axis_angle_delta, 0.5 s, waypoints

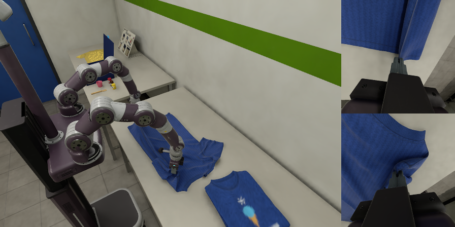R 441 -295 52, -11 3 -99, -67 -74 5, 5. L 438 253 56, -12 -2 -99, -99 0 12, 2. Base. Camera 112 -907 1034, 37 69 -63, 86 -51 -5

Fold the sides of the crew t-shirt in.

right position: 1.0 0.1 -1.8; rotation: 0.43 0.90 -0.02 1.4; gripper: 0.0
left position: 1.1 -0.2 -2.4; rotation: 0.17 -0.98 0.07 0.3; gripper: 0.0
base: 0.0 0.0 0.0
